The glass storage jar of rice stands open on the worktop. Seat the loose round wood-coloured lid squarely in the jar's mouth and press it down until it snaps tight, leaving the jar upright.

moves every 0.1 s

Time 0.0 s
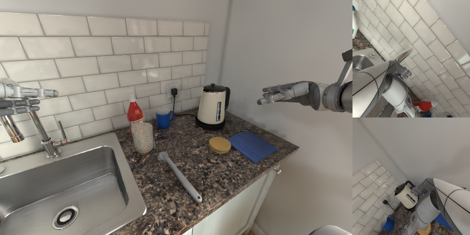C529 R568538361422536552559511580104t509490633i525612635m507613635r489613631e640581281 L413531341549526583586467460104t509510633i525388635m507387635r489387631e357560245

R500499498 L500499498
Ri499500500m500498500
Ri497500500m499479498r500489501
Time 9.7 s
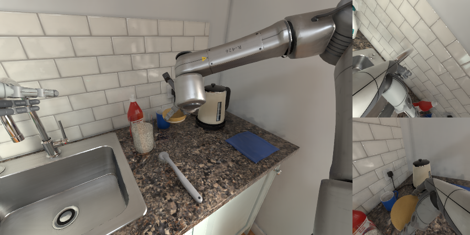C529 R497565387449575543567503574063t510497635i517604636m507548568r489546560e582495326 L413531341549526583586467460104t509510633i525388635m507387635r489387631e358560245

R466479499501491500500t501537500e484495503
R476485499500493500500t501537500e487496502
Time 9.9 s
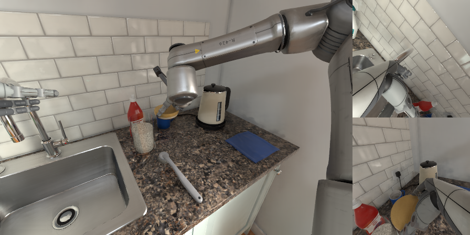C529 R490561387447575540562502578063t510497635i517604636m507548568r489546560e579493327 L413531341549526583586467460104t509510633i525388635m507387635r489387631e358560245

R488491499500496501500t501537500
Rt501537500
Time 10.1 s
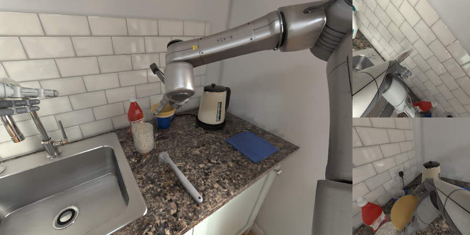C529 R488560387446575539561503580063t510497635i517604636m507548568r489546560e578493326 L413531341549526583586467460104t509510633i525388635m507387635r489387631e358560245

Rt501537500
Rt501537500
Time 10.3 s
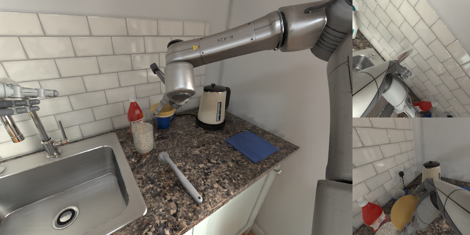C529 R488560387445574539560503580063t510497635i517604636m507548568r489546560e578493326 L413531341549526583586467460104t509510633i525388635m507387635r489387631e358560245

R499499499t501537501
R488499499t502537501e488503507
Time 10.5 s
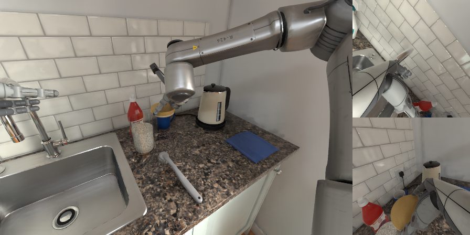C529 R488560387445574539560503580063t510497635i517604636m507548568r489546560e578493326 L413531341549526583586467460104t509510633i525388635m507387635r489387631e358560245

R475499499t502537500e477506513
R470500499t502537500e476514519
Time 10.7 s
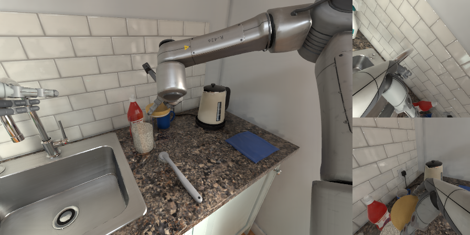C529 R481560387446574539561503580063t510497635i517604636m507548568r489546560e573493329 L413531341549526583586467460104t509510633i525388635m507387635r489387631e358560245

R472500498t502537500e484527526
R477499498t502537501e491543533
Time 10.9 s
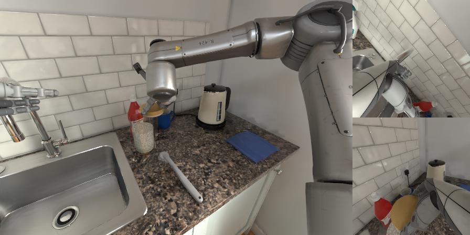C529 R476560387446575539561503579063t510497635i517604636m507548568r489546560e570498334 L413531341549526583586467460104t509510633i525388635m507387635r489387631e358560245

R487499499t502537501e496538526
Rt502537501e499521513
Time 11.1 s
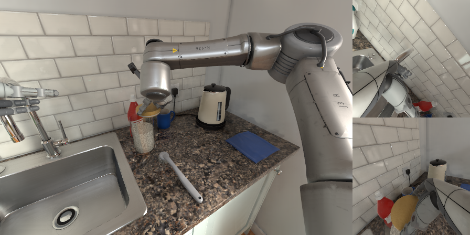C529 R473560387446575539561503579063t510497635i517604636m507548568r489546560e569507339 L414531341549526583586467460104t509510633i525388635m507387635r489387631e358560245

Rt502537500 L501499498
Rt502537500
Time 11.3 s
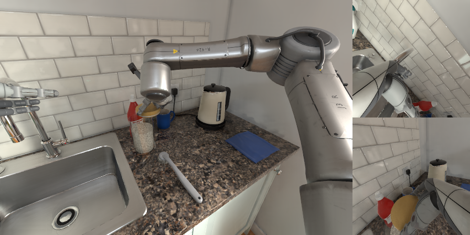C529 R473560387446574539561503580063t510497635i517604636m507548568r489546560e569509340 L414531341549526583586467460104t509510633i525388635m507387635r489387631e358560245

Rt502537500
Rt502537501
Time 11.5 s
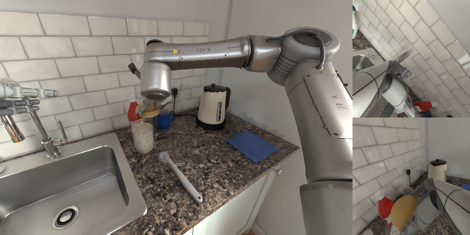C529 R473560387445574539560503580063t510497635i517604636m507548568r489546560e569509341 L413531341549526583586467460104t509510633i525388635m507387635r489387631e358560245

Rt502537501
Rt502537501
R501499499t502537501
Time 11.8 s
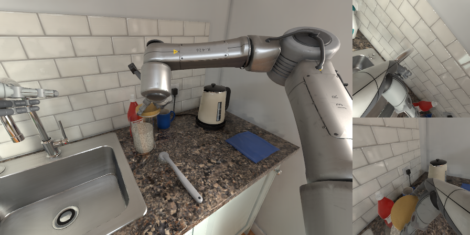C529 R473560387445574539560503580063t510497635i517604636m507548568r489546560e569509341 L413531341549526583586467460104t509510633i525388635m507387635r489387631e358560245

Rt502537500
R500499499t502537500
Rt503537501
Rt503537501
R500499499500498500500t503537501
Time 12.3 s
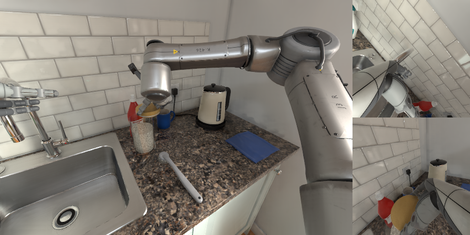C529 R473560387445574539560503580063t510497635i517604636m507548568r489546560e569509341 L413531341549526583586467460104t509510633i525388635m507387635r489387631e358560245

R498499500500494500500t503537501e503497497
R496499501500489500500t503537501e506494495
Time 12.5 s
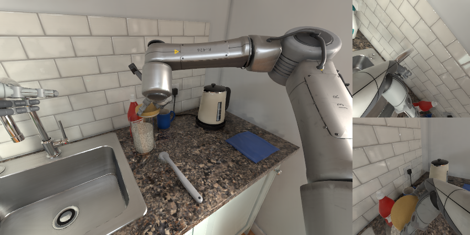C529 R473560387445574537559503581063t510497635i517604636m507548568r489546560e570508340 L413531341549526583586467460104t509510633i525388635m507387635r489387631e358560245

R495498501500486500500t503537501e509495495
R495499501500485500500t503537501e510496495
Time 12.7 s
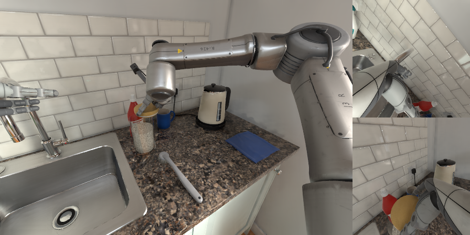C529 R471560388441575531549503587063t510497635i517604636m507548568r489546560e572507339 L413531341549526583586467460104t509510633i525388635m507387635r489387631e358560245

R494499502500485501500t503537501e509496495
R494499502500485501500t503537501e508497496
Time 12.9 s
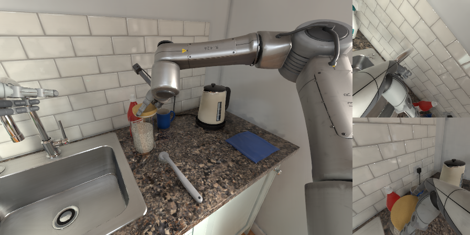C529 R469560388438575524539503592063t510497635i517604636m507548568r489546560e574505337 L413531341549526583586467460104t509510633i525388635m507387635r489387631e358560245

R494499502500484500500t503537501e507498497
R494499501500484500500t503537501e505498497
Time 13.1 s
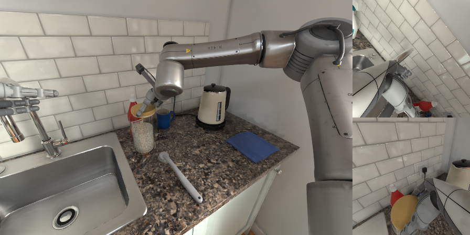C529 R468561388436575519531503595063t510497635i517604636m507548568r489546560e576505337 L413531341549526583586467460104t509510633i525388635m507387635r489387631e358560245

R494499501500485501500t503537501e504499498
R495499501500486501500t503537501e503501499
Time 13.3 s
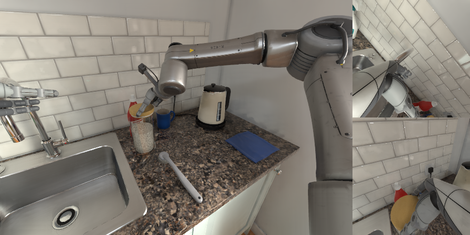C529 R466561388434575509518503598063t510497635i517604636m507548568r489546560e577504336 L413531341549526583586467460104t509510633i525388635m507387635r489387631e358560245

R496500501500488501500t503537501e501502501
R497503501500491500500t503537501e499501501
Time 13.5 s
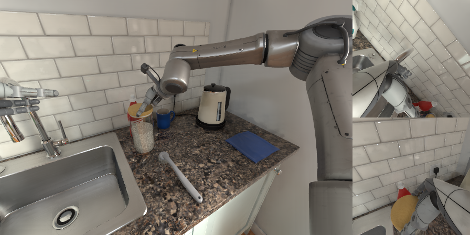C529 R465561388433574503508503600063t510497635i517604636m507548568r489546560e578504336 L413531341549526583586467460104t509510633i525388635m507387635r489387631e358560245

R498508500t503537501
R499511499t503537501
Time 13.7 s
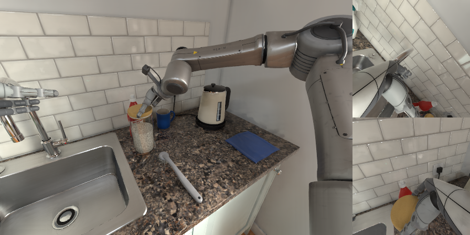C529 R464563389434575501505503600063t510497635i517604636m507548568r489546560e577504336 L413531341549526583586467460104t509510633i525388635m507387635r489387631e358560245

R500511499500500501500t503537501
R500509499t503537501
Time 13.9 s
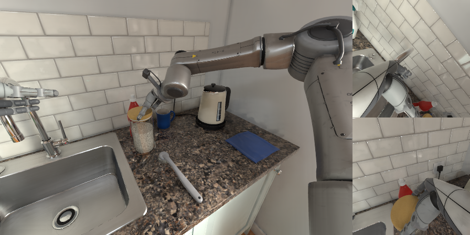C529 R465565389433574501505503600063t510497635i517604636m507548568r489546560e577505336 L413531341549526583586467460104t509510633i525388635m507387635r489387631e358560245

R501509498t503537501
R501507498t504537501
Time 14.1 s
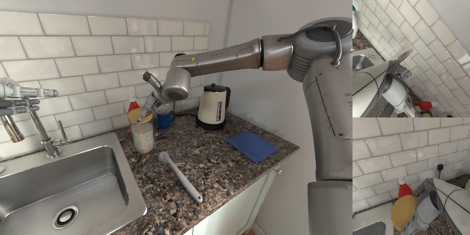C529 R465568389433574501505503600063t510497635i517604636m507548568r489546560e576505337 L413531341549526583586467460104t509510633i525388635m507387635r489387631e358560245

Rt504537501
R500502499t504537501
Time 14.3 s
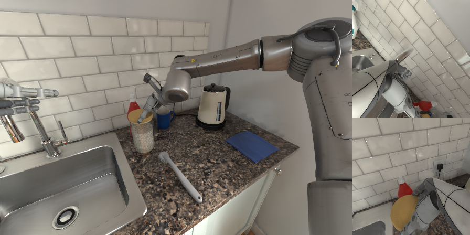C529 R465568389433574501505503600063t510497635i517604636m507548568r489546560e576505337 L413531341549526583586467460104t509510633i525388635m507387635r489387631e358560245

Rt503537501
Rt503537501
Rt502522502i500477502
R499500499t500504501i500496501
Rt500499500i500501500
R500499499
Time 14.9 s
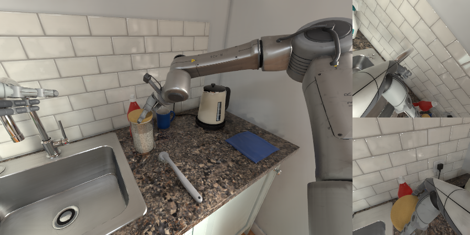C529 R464568389433574501505503600066t509495634i517605636m507548568r489546560e576505337 L413531341549526583586467460104t509510633i525388635m507387635r489387631e358560245

R500498499i500501500
Rt500501500i500501500
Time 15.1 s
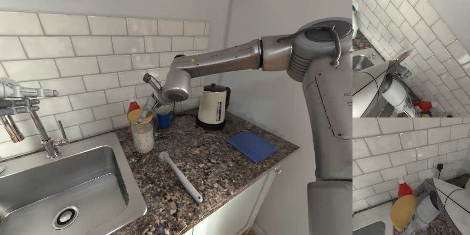C529 R465568389433574501505503600067t509494634i517606636m507548568r489546560e576505337 L413531341549526583586467460104t509510633i525388635m507387635r489387631e358560245

R500495499t500499500i500502500
R500488498t500499500
